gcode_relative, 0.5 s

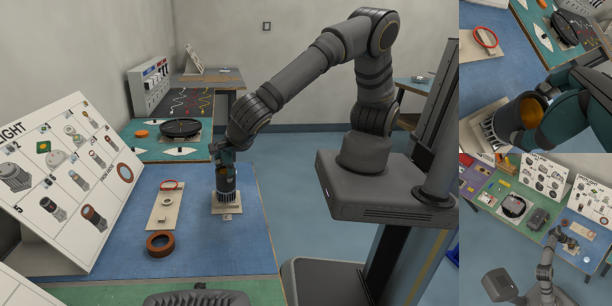R 461 185 917, 0 0 -100, 51 -86 0, 47, tips 13 9 104, 17 68 105, 4 69 105. Base. Camera 377 730 1256, 12 -88 -45, -99 -13 0

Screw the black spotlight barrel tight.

G91 G1 X-0.4 Y-1.0 Z-0.9 A0.3 B0.0 C-49.5 S31.2
